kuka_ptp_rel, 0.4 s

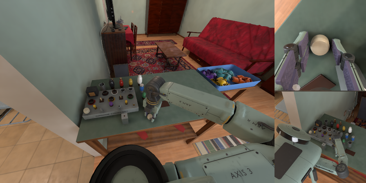R joints 98 103 -85 138 -78 84 86, 509 -145 20, 0 0 -100, 70 71 0, 40. Torso joints 619. Base. Camera 236 -15 530, 69 -13 -71, -18 -98 0

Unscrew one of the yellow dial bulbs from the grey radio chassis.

PTP_REL {A1 0.35, A2 1.34, A3 2.23, A4 -0.39, A5 2.59, A6 0.54, A7 4.01}
GRIP(40.1)
